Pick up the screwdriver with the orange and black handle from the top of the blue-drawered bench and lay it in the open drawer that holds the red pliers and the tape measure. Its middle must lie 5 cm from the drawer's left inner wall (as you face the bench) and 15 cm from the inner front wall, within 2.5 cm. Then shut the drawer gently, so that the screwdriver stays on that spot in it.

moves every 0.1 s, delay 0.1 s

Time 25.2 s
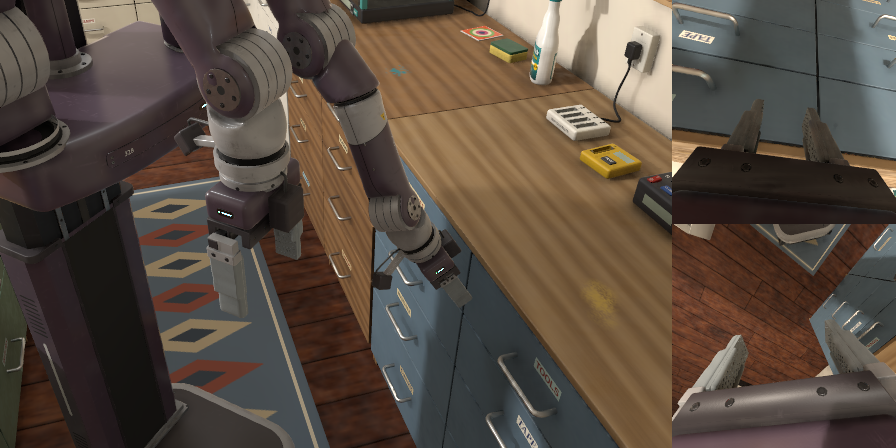C536 R477615385500600500547500588094e436507408 L547688465550585515471500596048e489578477

L485485497499500506500
L491494499
L496499500500499502500
hold
hold
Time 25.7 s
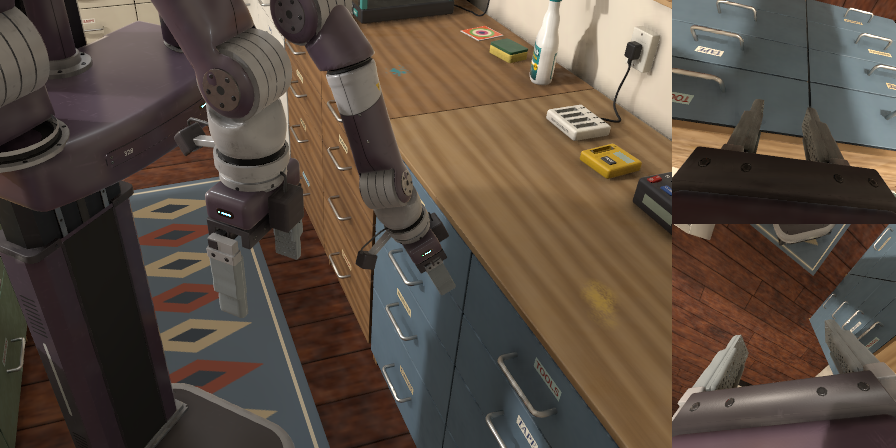C536 R477615385500600500547500588094e436507408 L541683463544589514471500596048e489572476

hold
hold
hold
hold
hold
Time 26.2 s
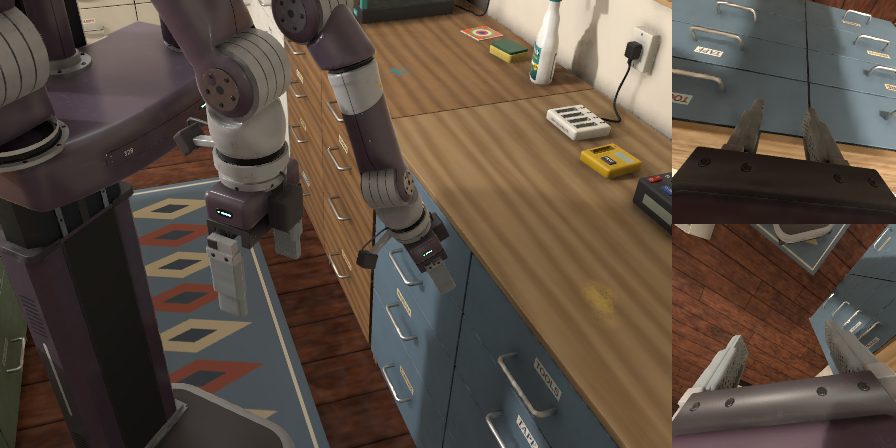C536 R477615385500600500547500588094e436507408 L541683464543589514471499596048e489572476

hold
hold
hold
hold
hold
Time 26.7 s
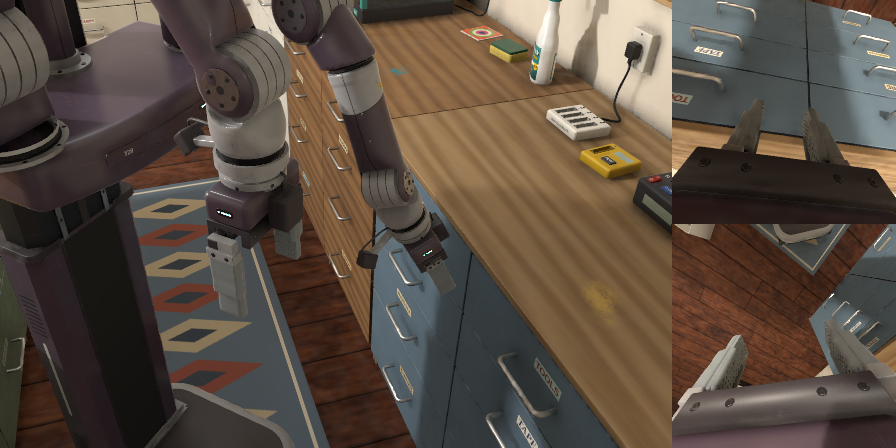C536 R477615385500600500547500588094e436507408 L541683464543589514471499596048e489572476

done
